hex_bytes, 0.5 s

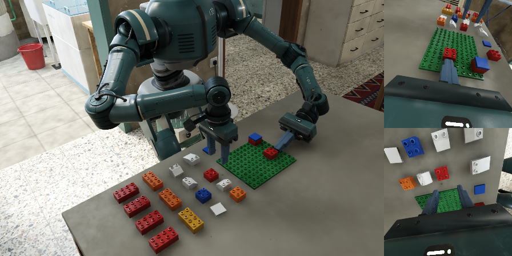R 51 563 688, 1 100 1, -61 0 79, 44. L 250 605 767, -72 40 -57, -62 1 79, 0. Base. Camera 626, -2 56 83, 100 4 0

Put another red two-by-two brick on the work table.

2E562A7EC7FC80C804986800800800800800800FFF800800800
